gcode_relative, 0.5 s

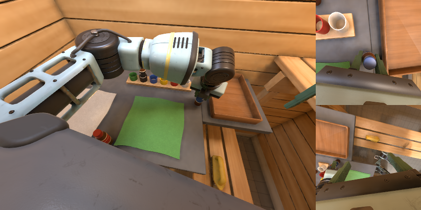R 400 -255 1022, 0 0 -100, -82 -57 0, 110. L 567 -54 854, 34 -5 -94, -15 -99 0, 33. Base. Head 20 54. Camera 207 25 1219, 55 20 -81, 34 -94 0

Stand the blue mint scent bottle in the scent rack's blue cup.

T2 G91 G1 X0.0 Y-0.2 Z11.8 A0.0 B0.0 C0.0 S0.0
